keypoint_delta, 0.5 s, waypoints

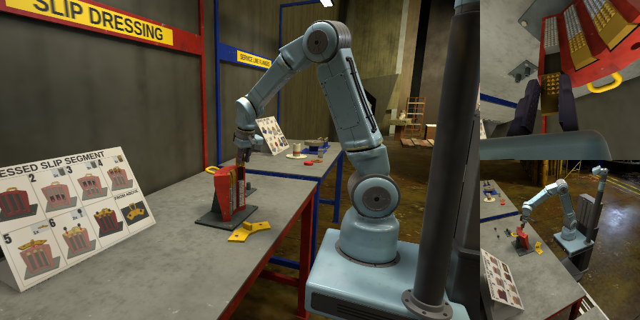R 1 227 1029, -15 97 19, -78 0 -62, 25. Base. Camera 440, 0 22 98, 100 0 0

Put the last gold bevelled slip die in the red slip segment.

R500510500481500485519500515 B500500500
